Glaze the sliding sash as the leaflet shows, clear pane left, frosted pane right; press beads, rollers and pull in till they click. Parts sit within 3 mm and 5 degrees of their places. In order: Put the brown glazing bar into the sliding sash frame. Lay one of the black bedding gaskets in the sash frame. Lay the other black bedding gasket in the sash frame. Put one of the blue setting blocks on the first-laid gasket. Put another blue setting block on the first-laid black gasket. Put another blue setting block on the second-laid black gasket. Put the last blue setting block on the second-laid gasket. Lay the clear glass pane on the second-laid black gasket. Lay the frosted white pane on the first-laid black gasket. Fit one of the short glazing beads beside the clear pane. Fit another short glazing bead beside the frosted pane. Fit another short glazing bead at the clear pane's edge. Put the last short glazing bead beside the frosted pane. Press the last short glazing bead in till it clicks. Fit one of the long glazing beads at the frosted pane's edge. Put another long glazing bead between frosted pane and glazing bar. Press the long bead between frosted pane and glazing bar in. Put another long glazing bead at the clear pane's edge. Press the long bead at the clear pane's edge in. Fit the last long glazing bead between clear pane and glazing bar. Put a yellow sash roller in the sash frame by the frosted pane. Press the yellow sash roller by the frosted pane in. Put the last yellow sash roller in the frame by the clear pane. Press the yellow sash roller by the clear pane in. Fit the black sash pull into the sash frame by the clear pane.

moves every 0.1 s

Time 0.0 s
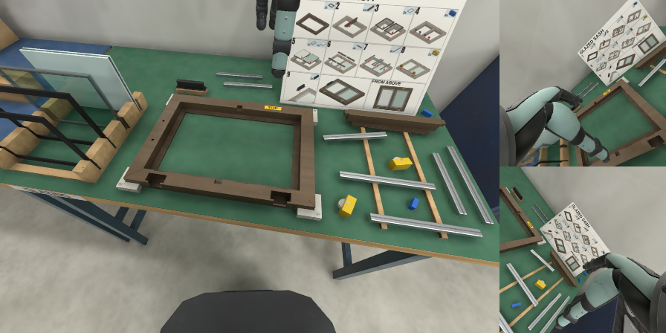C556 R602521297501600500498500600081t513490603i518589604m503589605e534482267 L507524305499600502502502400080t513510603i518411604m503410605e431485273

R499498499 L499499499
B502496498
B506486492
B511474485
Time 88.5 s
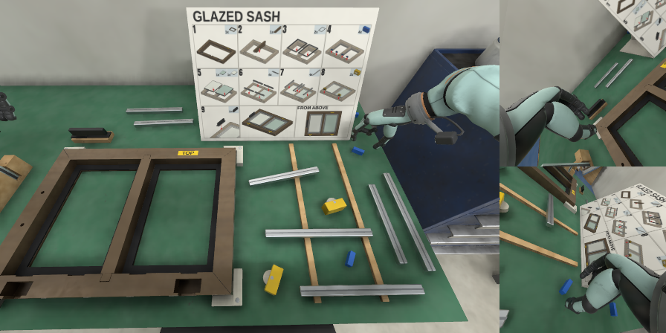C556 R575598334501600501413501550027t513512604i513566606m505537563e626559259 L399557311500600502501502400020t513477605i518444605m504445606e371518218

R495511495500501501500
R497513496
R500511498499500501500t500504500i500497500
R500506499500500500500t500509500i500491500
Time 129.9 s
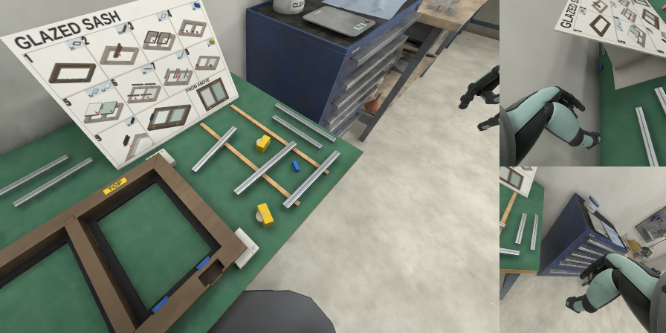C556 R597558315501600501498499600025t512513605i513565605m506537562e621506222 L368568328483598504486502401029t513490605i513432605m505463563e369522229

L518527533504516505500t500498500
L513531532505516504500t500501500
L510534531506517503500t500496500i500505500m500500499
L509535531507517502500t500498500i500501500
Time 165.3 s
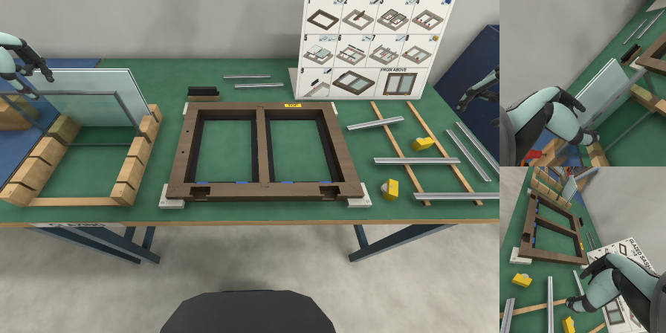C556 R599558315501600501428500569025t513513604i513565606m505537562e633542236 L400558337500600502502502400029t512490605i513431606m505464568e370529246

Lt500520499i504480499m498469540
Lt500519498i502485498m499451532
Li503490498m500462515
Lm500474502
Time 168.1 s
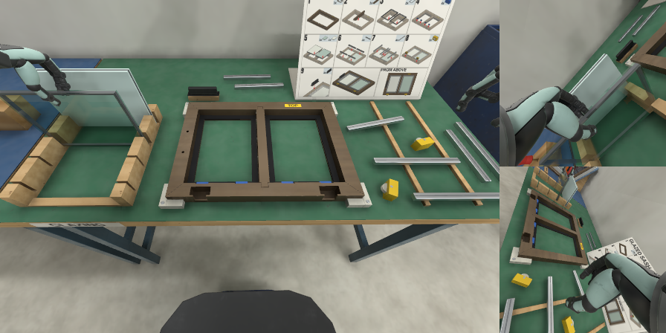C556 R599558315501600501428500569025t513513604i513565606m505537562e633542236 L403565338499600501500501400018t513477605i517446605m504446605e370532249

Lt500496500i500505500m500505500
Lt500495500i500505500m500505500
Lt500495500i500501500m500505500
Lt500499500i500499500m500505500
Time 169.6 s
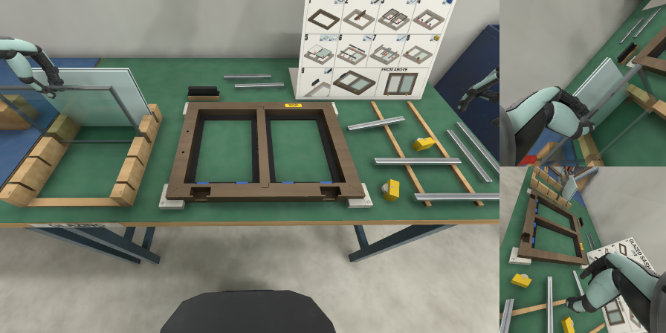C556 R599558315501600501428500569025t513513604i513565606m505537562e634542235 L403560338499600501500501400009t513472604i518451605m504451605e370530248

L501464498501502500500
L500461498500504500500
L500458498500506500500
L501455497500508500500
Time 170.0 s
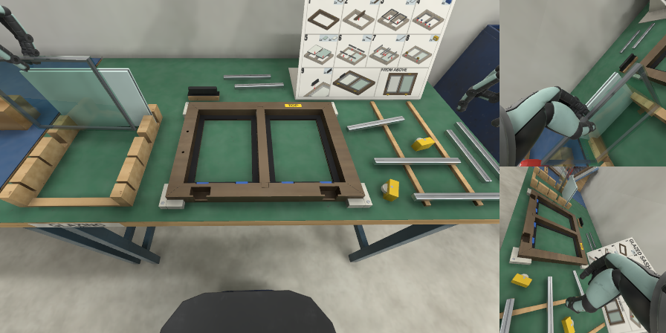C556 R599558315501600501428500569025t513513604i513565606m505537562e634542235 L403545338500600501494501400009t513472604i518451605m504450605e372528251

L503456497500510501500
L507457498500512501500
L513461498500514500500
L518465497500517500500
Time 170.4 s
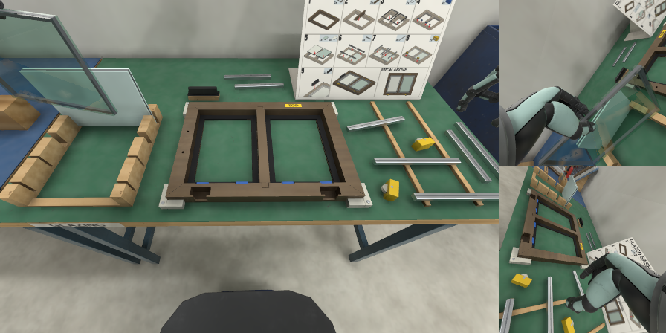C556 R599558315501600501428500569025t513513604i513565606m505537562e634542235 L406527337499600501476501403009t513472604i518451605m504451605e376525258

L522470498500518500500
L528475499500517500500
L534480499501517500500
L539485500501518500500
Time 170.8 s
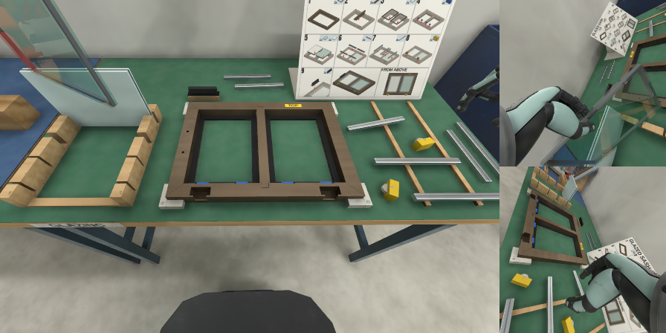C556 R599558315501600501428500569025t513513604i513565606m505537562e634542235 L417518337500600501450501413009t513472604i518451605m504451605e382522267

L542489499500518500500
L545493497500517499500
L545496497500517499500
L544499498500518500500
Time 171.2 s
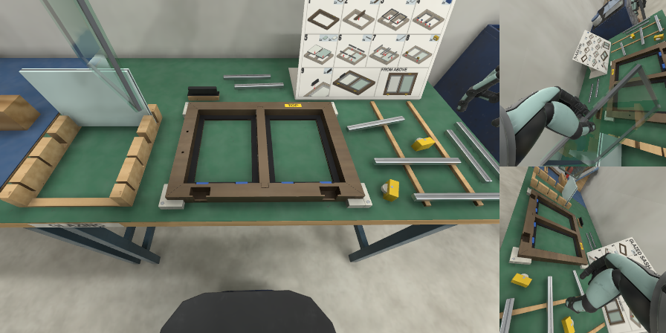C556 R599558315501600501428500569025t513513604i513565606m505537562e633542235 L437516336500600501429501430009t513472604i518451605m504451605e389521275

L543501499500518500500
L541504497500517499500
L536509496500517499500
L531514497500518500500
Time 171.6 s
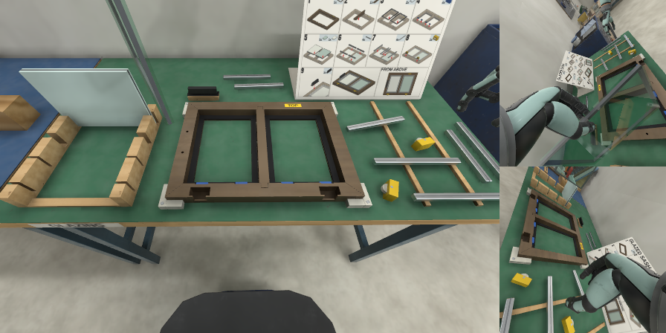C556 R599558314501600501428500569025t513513604i513565606m505537562e633542235 L453519336500600501414501449009t513472604i518451605m504451605e397523284

L526519497500518500500
L519525497500517499500
L514529498500517499500
L510532499500516500500
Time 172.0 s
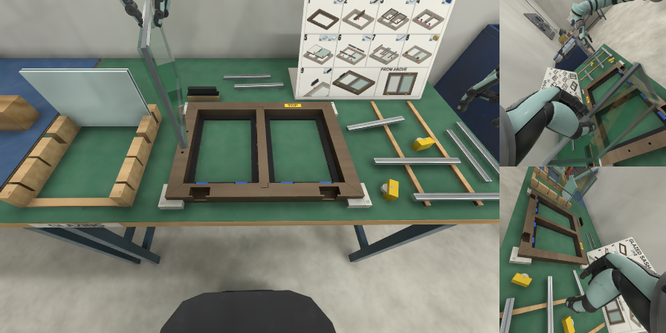C556 R599558314501600501428500569025t513513604i513565606m505537562e633542235 L463530335501600501403501474009t513472604i518451605m504451605e402531289

L506532499500513500500
L503531499500511500500
L501527499500509500500
L499523498500507500500
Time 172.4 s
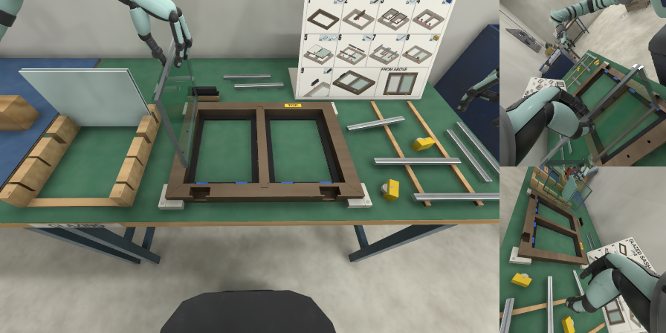C556 R599558314501600501428500569025t513513604i513565606m505537562e633542235 L466547336501600501400501495009t513472604i518451605m504450605e402542291

L499518497500505500500
L499512498500503500500
L499507498
L500503498t503481493
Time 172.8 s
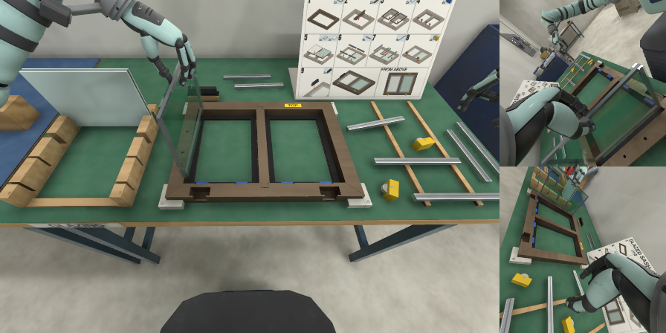C556 R599558314501600501428500569025t513513604i513565606m505537562e633542235 L466555336501600500400501500009t513472604i518451605m504450605e401547291

L500499498
hold
hold
hold
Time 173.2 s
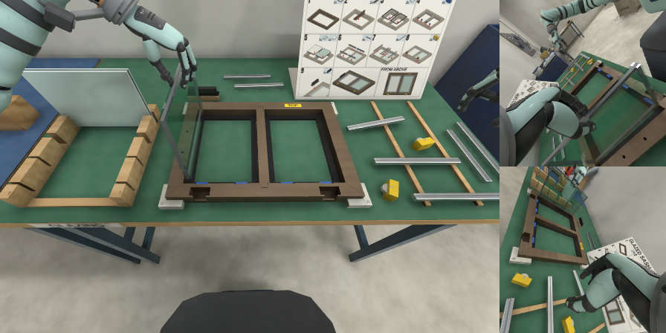C556 R599558314501600501428500569025t513513604i513565606m505537562e633542235 L466556336501600500400501500009t514472604i519451605m504451605e401547290

hold
hold
L499495497
hold
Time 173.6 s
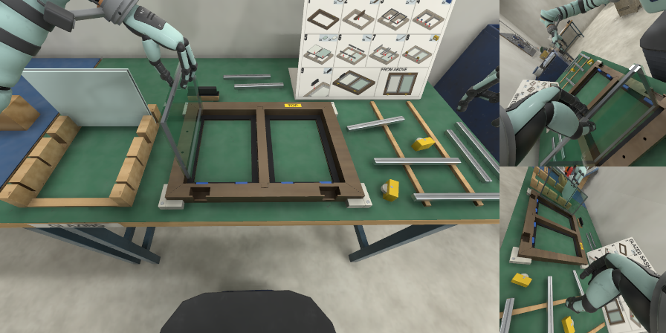C556 R599558314501600501428500569025t513513604i513565606m505537562e633542235 L466556335501600500400501500009t514472604i519451605m504451605e401547290

hold
L499497499
L499503500
L499509501
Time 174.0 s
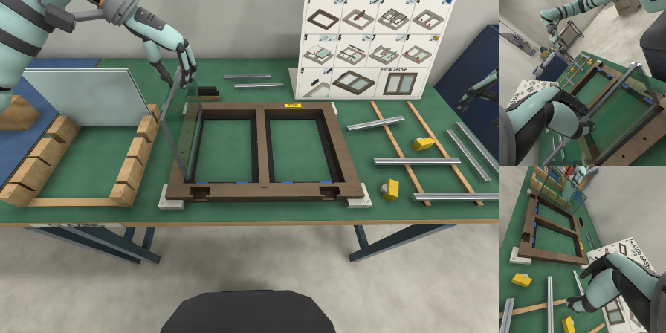C556 R599558314501600501428500569025t513513604i513565606m505537562e633542235 L466557336501600500400501500009t514472604i519451605m504451605e401548290

L497510501501501499500
L496509500
L496507499500500500500
L497504499
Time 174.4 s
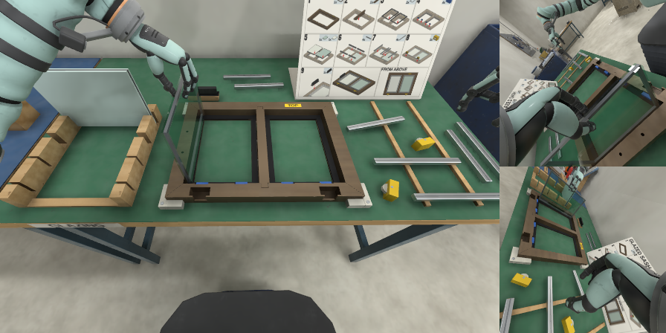C556 R599558314501600501428500569025t513513604i513565606m505537562e633542235 L465562336502600501400502501009t514472604i519451605m504451605e400552289

L498500498
L499498498
L499497498
hold
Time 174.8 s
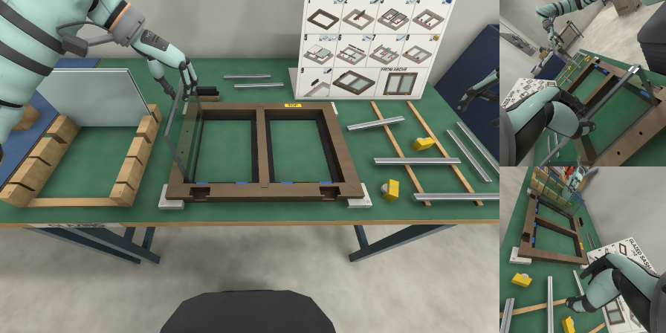C556 R599558314501600501428500569025t513513604i513565606m505537562e633542235 L464564337502600501400502501009t514472604i519451605m504451605e400553289

hold
L506497498500500505500
L514499498500500510500
L521500498500500514500
